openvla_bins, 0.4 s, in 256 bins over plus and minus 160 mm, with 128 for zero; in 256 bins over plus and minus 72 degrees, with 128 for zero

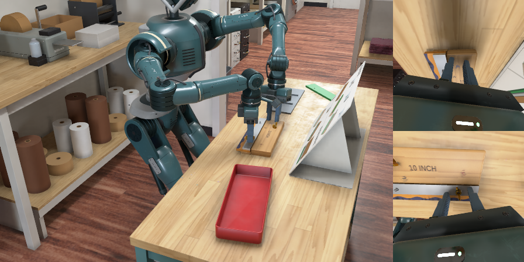R 188 16 1505, 3 89 46, -11 46 -88, 42. L 293 -50 1646, -5 96 28, 81 20 -55, 22. Base. Camera 760, -3 -89 -46

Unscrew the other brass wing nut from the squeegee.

128 128 128 128 128 128 0 128 128 128 128 128 128 52 128 128 128
